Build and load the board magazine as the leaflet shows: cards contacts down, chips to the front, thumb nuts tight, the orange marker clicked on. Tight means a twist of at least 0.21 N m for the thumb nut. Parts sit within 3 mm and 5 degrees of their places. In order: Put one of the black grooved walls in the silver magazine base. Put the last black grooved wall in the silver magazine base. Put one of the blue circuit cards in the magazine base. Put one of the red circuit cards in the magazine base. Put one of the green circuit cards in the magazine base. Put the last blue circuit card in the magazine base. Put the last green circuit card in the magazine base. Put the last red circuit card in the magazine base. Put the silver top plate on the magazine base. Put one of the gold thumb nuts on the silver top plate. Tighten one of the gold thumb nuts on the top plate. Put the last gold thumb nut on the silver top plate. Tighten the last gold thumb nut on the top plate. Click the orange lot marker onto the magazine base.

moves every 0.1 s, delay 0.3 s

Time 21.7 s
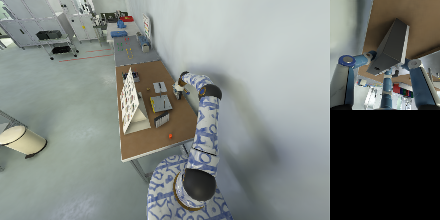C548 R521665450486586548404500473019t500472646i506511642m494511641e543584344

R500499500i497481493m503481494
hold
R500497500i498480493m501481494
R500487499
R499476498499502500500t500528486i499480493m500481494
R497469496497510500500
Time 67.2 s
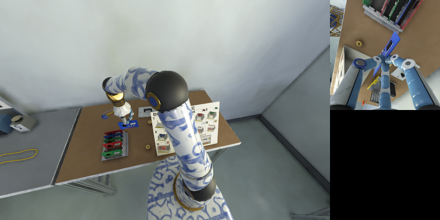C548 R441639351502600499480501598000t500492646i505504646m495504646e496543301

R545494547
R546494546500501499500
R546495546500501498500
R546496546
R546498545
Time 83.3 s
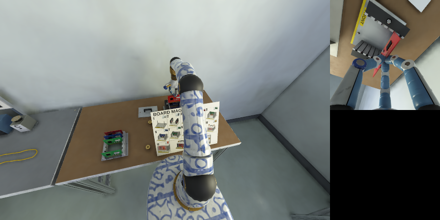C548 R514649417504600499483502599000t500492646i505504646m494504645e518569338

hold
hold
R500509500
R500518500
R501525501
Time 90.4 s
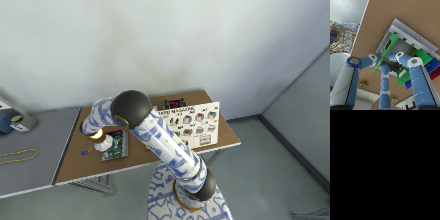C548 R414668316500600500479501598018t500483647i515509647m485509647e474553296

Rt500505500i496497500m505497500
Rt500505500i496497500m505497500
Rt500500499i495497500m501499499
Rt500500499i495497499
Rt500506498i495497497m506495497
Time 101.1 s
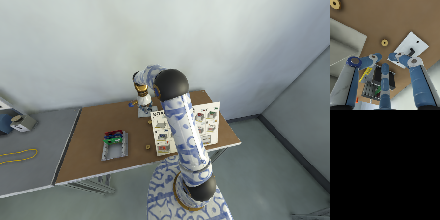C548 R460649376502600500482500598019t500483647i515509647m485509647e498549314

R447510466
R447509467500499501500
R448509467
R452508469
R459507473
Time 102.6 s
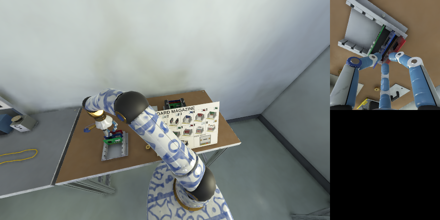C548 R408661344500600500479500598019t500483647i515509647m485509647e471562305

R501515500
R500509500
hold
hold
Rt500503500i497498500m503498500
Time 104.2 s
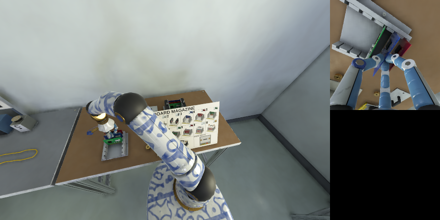C548 R409668343500600500479500598002t500490647i507504647m494504648e469564306

hold
hold
R501489500
R501477500
R501465500
R501459500
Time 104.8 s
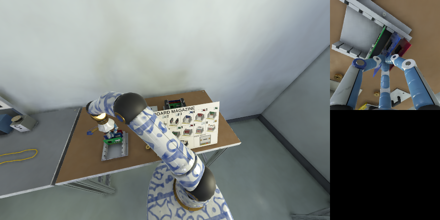C548 R409668343500600500479500598000t500492646i506504646m495504646e469564306

R503457501
R508458505
R525468516
R542480526500500499500
R552489532500501498500
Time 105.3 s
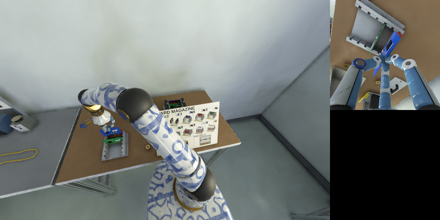C548 R410648344500600500479499598000t500492646i506504646m495504646e474557303

R554494533
R555496533
R556496532500501499500
R556496531500501498500
R556496531500501498500
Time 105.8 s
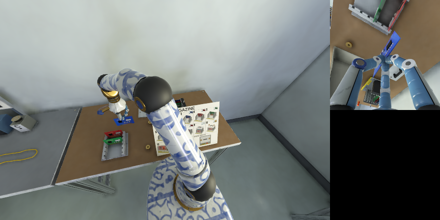C548 R433640358501600501480500598000t500492646i506504646m495504646e487549304

R556496532500501498500
R556495532
R555495532501501498500
R556495532
R555496533500501499500
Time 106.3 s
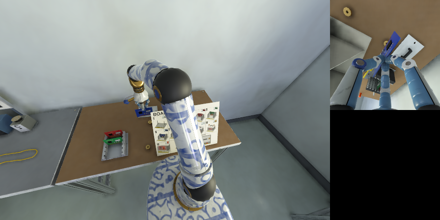C548 R463638375503600500482500598000t500492646i506504646m495504646e499546308

R555496535500501499500
R554498535501501498500
R552499535
R547502532501501499500
R541505529
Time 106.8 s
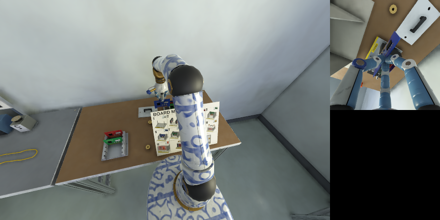C548 R493635393505600500483500599000t500492646i506504646m495504646e508548315

R530507522501501499500
R521508515
R510505507
R503502502
hold
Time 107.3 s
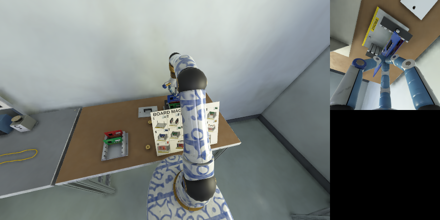C548 R514638407506600501485500599000t500492646i506504646m495504646e515555327

hold
R500507500500500499500
R501515499499499499500
R501515499
R501510500
R500507500
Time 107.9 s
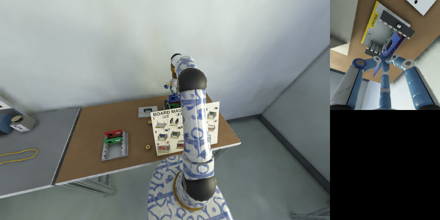C548 R516640409507600501485500599000t500492646i506504646m495504646e516557329

R500507500
R499506500
R498504499
R497503499
R498503500500500501500
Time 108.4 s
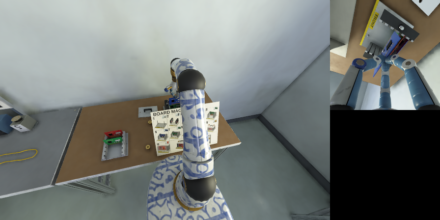C548 R516646408507600500484501599000t500492646i506504646m495504646e516559330

R501505500500500502500
R503507500500500503500
R504510500499500504500
R504511501499500504500
R503507501
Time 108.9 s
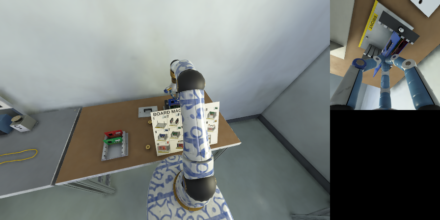C548 R515648408506600500484501599000t500492646i506504646m495504646e516559330

R501503500
hold
hold
R500508500
R500517500
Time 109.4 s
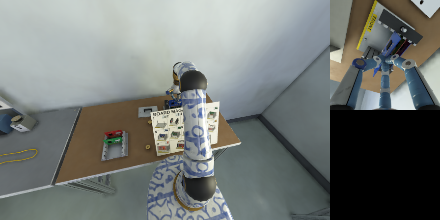C548 R517652408501600499484501599000t500492646i506504646m495504646e518561332

R501524501
R501527500
R501524500
R500518501
R500510500
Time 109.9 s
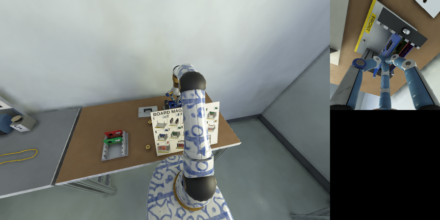C548 R517659408501600499484501599000t500492646i506504646m495504646e518563334

hold
hold
hold
Rt500508496i490494494m510494494
Rt500501500i499500500m501500500
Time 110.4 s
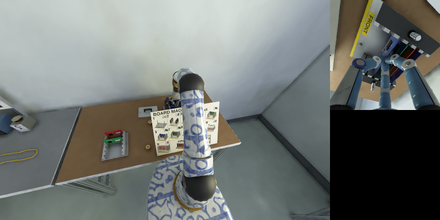C548 R517666408501600499484501599000t500492646i506504646m495504646e518565336

Rt500499500i501501500m499501500
Rt500499500i501501500m499501500
Rt500498499i502501499m498501499
Rt500498499i503502500m497502500
R500501501t500496499i505504500m495504500
Rt500497500m494504501
Rt500499500i506505501m493505501
Ri506505502m493505502
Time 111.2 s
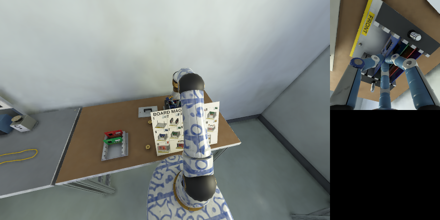C548 R517666408501600500484500599002t500488646i507504645m494503645e518565336

Rt500501500i507505503m493505503
Ri507505504m493505504
Ri507505504m492505504
Ri507505504m492505504
Ri507505504m492505504
R500496502i507506504m492506505
R500486502i507506504m492506505
R494476497t500497500i509507503m490508503
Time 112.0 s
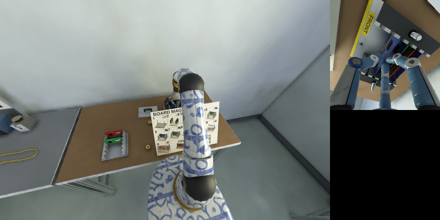C548 R517666408501600500484501599007t500486646i509505644m491505644e518565336

R485470487i507506502m492506502
R473473475i501500499m499500499
R462481465500499501500i497497498m504497498
R455490460t500499501i496496498m505496498
R451495459
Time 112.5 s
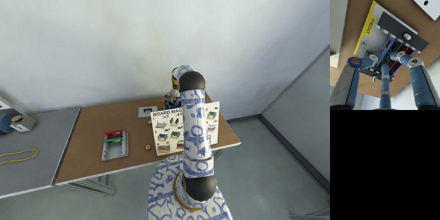C548 R514658406501600500484501599024t500484646i519512649m481512649e517560332

R450498461499499500500
R449500462
R449502464
R447504465499499500500i499500500
R446504467
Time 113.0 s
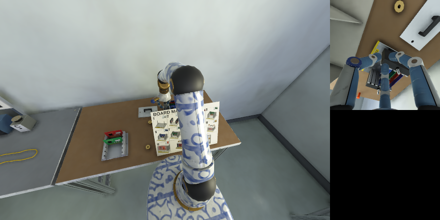C548 R491652386501600501483500598019t500483647i516509647m485509647e508549317

R445505468
R445505468
R445505469500499500500
R445505469
R445505468
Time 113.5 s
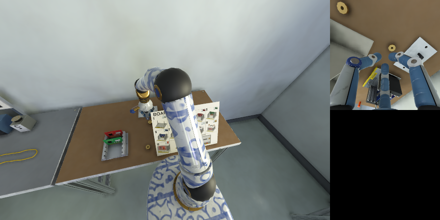C548 R462654368501600500481500598019t500483647i515509647m485509647e498547310

R446505468500499501500
R447505467
R450505468
R456506471
R465507476
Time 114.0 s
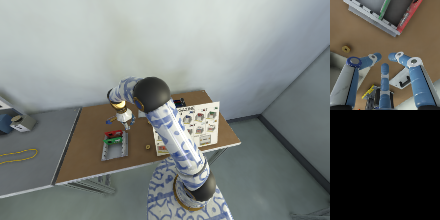C548 R433657352501600500480500598019t500483647i515509647m485509647e484551305

R475508482500499501500
R485507489
hold
R499501499
hold
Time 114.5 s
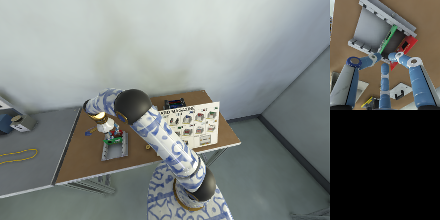C548 R412660338501600500479500598019t500483647i515509647m485509647e473557301

hold
R500506501
R501513501499500500500
R501515501
R500513500
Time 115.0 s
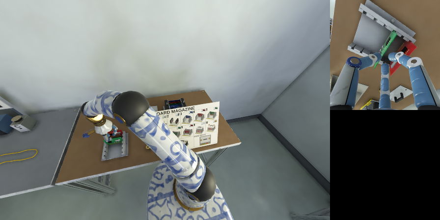C548 R410662336500600500479500598019t500483647i515509647m485509647e472558301

R500508500
hold
hold
Rt500504500i497498500m503498500
Rt500506500i495497500m505497500
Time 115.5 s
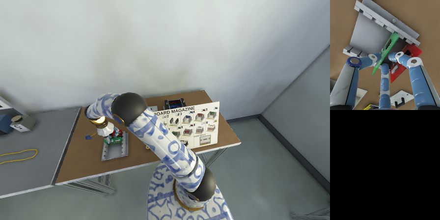C548 R410668337500600500479501598019t500483647i515509647m485509647e470561303

Rt500506500m505497500
Rt500506500i495497500m506497500
Rt500506500i495497500m506497500
Rt500506499i495497499m506497499
Rt500501499i494496499m501499499
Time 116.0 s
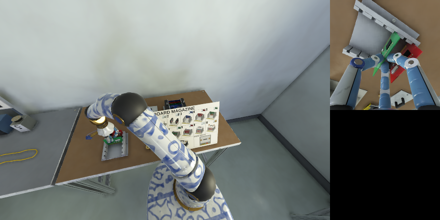C548 R410668337500600500479500598008t500489647i511506647m489506647e470561303

Rt500508496i492494495m508494495
Rt500514492i486490489m515489489
Rt500519489i481488484m521487484
Rm520488485
Rt500517490i482488486m519488486
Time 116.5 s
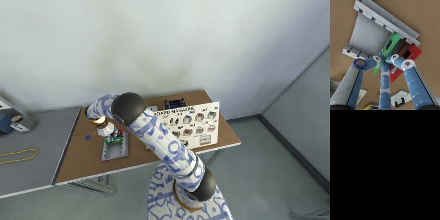C548 R410668337500600500479501598001t500491647i506505647m493505647e470561303

Ri483488487
Ri482488486
hold
R500498500
R500489500
R500477500
R500466500
R501459500
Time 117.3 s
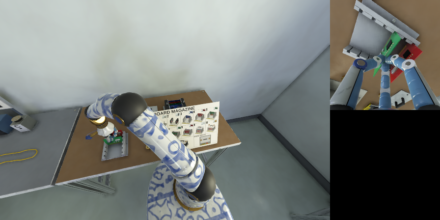C548 R410667337500600499479501598000t500492647i505504646m494504646e470561303

R504457501
R509458505
R525468516
R542480527500501499500
R551489533500501498500
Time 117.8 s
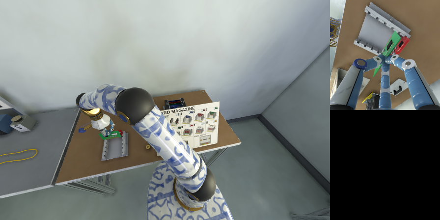C548 R411648337500600500479500598000t500492647i505504646m494504646e475554300

R553494534
R554497535
R555497535500501498500
R555497535
R554498535500501498500
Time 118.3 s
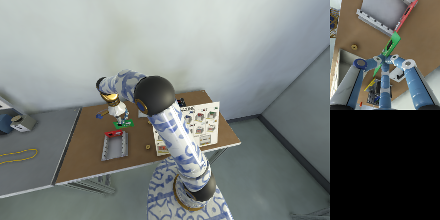C548 R434640352501600500480500598000t500492647i505504646m494504646e488546301

R554497535500501498500
R554496535
R554496535501501499500
R554496535501501498500
R554496535
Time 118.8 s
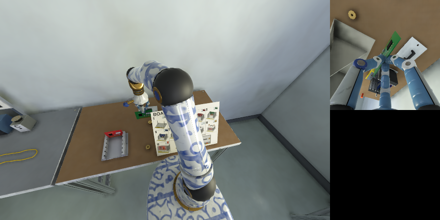C548 R464638371504600499482501598000t500492647i505504646m494504646e499544305

R554496535500501498500
R554497535
R553498534501501499500
R549500532
R543502527501501499500
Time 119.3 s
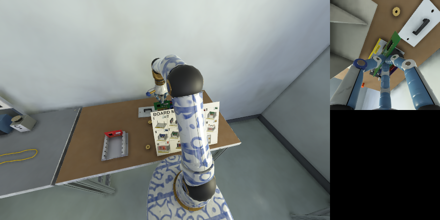C548 R493636389506600499483502599000t500492647i505504646m494504646e507546313

R532505521
R521507514
R511505507
R504501502501500499500
hold
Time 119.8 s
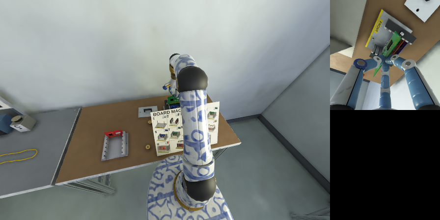C548 R515637403507600500485501599000t500492647i505504646m494504646e514553324

hold
R500504499
R500509498499500500500
R500510498
R501509498
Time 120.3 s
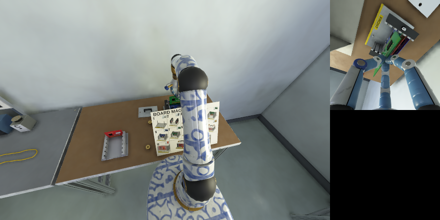C548 R517638405508600500485501599000t500492647i505504646m494504646e515554325

R501508499
R500508499
R500508500
R500507500
R499505500
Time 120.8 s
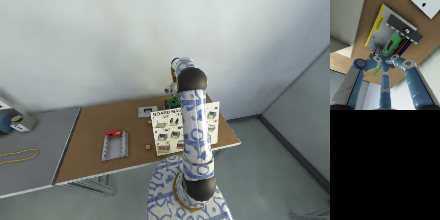C548 R517643404508600499484502599000t500492647i505504646m494504646e515555326

R497503500
R497503500
R499504499499500501500
R501506500499500502500
R503508501500500503500
